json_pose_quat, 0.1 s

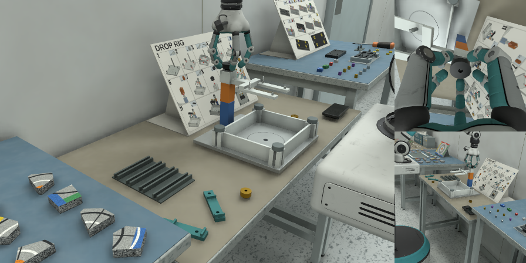R 584 -206 224, 0 0 -100, 78 -63 0, 49, tips 0 -32 147, 31 -10 146, 19 26 146, -19 26 147, -31 -10 146. Base. Camera 36 642 471, 56 -71 -42, -79 -62 0
{"arm": {"position": [0.584, -0.206, 0.224], "rotation": [0.000, 0.902, 0.432, 0.002], "gripper": 0.049, "thumb": [0.000, -0.032, 0.147], "index": [0.031, -0.010, 0.146], "middle": [0.019, 0.026, 0.146], "ring": [-0.019, 0.026, 0.147], "little": [-0.031, -0.010, 0.146]}, "base": [0.000, 0.000, 0.000]}

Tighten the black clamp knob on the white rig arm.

{"arm": {"rotation": [-0.001, 0.782, 0.624, 0.002], "index": [0.032, -0.010, 0.146], "middle": [0.020, 0.027, 0.147], "ring": [-0.020, 0.026, 0.147]}}
